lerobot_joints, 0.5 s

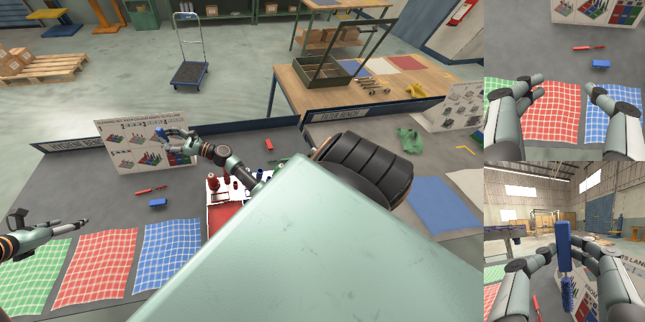R joints -1 4 98 103 -29 -5, 615 -141 323, 85 49 19, 50 -87 1, 17, tips 0 -18 145, 12 16 147, -12 16 146. L joints 17 19 105 37 -93 65, 575 254 249, 43 -30 -85, -58 -82 0, 61, tips 0 40 145, 12 -38 146, -12 -39 146. Torso joints 879. Base. Head -45 56. Camera 104 -50 788, 39 -39 -83, -71 -71 0
{"right_j1.pos": -0.6, "right_j2.pos": 3.5, "right_j3.pos": 98.2, "right_j4.pos": 102.7, "right_j5.pos": -29.3, "right_j6.pos": -4.9, "right_grip.pos": 13, "right_thumb_x.pos": 0.0, "right_thumb_y.pos": -17.8, "right_thumb_z.pos": 145.0, "right_index_x.pos": 11.5, "right_index_y.pos": 15.7, "right_index_z.pos": 146.6, "right_middle_x.pos": -11.5, "right_middle_y.pos": 16.0, "right_middle_z.pos": 146.2, "left_j1.pos": 17.2, "left_j2.pos": 19.3, "left_j3.pos": 105.3, "left_j4.pos": 36.7, "left_j5.pos": -92.8, "left_j6.pos": 65.1, "left_grip.pos": 49, "left_thumb_x.pos": 0.0, "left_thumb_y.pos": 39.9, "left_thumb_z.pos": 145.0, "left_index_x.pos": 11.5, "left_index_y.pos": -38.5, "left_index_z.pos": 146.3, "left_middle_x.pos": -11.5, "left_middle_y.pos": -38.8, "left_middle_z.pos": 146.2, "t1.pos": 878.7, "forward.pos": 0.0, "left.pos": 0.0, "turn_left.pos": 0.0, "pan.pos": -45.0, "tilt.pos": 56.1}

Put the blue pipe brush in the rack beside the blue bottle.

{"right_j1.pos": -0.9, "right_j2.pos": 3.6, "right_j3.pos": 98.6, "right_j4.pos": 102.6, "right_j5.pos": -29.3, "right_j6.pos": -4.8, "right_grip.pos": 2, "right_thumb_x.pos": 0.0, "right_thumb_y.pos": -3.0, "right_thumb_z.pos": 139.0, "right_index_x.pos": 11.5, "right_index_y.pos": 2.2, "right_index_z.pos": 141.8, "right_middle_x.pos": -11.5, "right_middle_y.pos": 4.3, "right_middle_z.pos": 141.7, "left_j1.pos": 17.0, "left_j2.pos": 19.4, "left_j3.pos": 105.8, "left_j4.pos": 36.8, "left_j5.pos": -92.8, "left_j6.pos": 65.3, "left_grip.pos": 49, "left_thumb_x.pos": 0.0, "left_thumb_y.pos": 40.1, "left_thumb_z.pos": 145.0, "left_index_x.pos": 11.5, "left_index_y.pos": -38.7, "left_index_z.pos": 146.3, "left_middle_x.pos": -11.5, "left_middle_y.pos": -39.1, "left_middle_z.pos": 146.3, "t1.pos": 878.7, "forward.pos": -11.4, "left.pos": 7.6, "turn_left.pos": -4.8, "pan.pos": -45.0, "tilt.pos": 56.1}
